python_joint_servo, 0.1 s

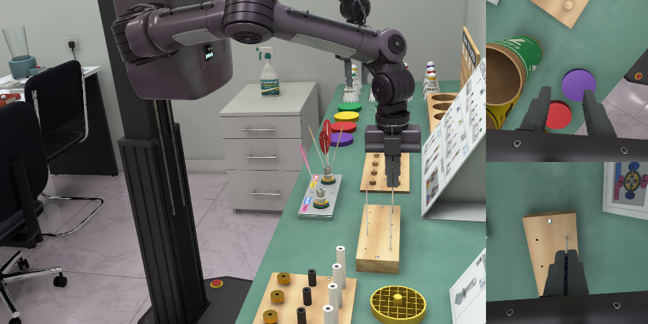R joints 101 13 -125 65 -65 22 45, 599 -135 109, 0 -2 -100, 99 14 0, 1. L joints 127 63 -126 116 -81 13 84, 425 308 206, 0 0 -100, -81 -59 0, 36. Torso joints 728. Camera 771 -1191 618, -41 83 -38, 91 40 -11
right.servo_j([1.766, 0.234, -2.187, 1.129, -1.134, 0.389, 0.789])
right.gripper.move(0.001)
left.servo_j([2.211, 1.106, -2.199, 2.016, -1.410, 0.222, 1.468])
left.gripper.move(0.036)
torso.move(0.728)

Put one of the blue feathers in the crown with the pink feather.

right.servo_j([1.812, 0.240, -2.169, 1.145, -1.178, 0.413, 0.781])
right.gripper.move(0.000)
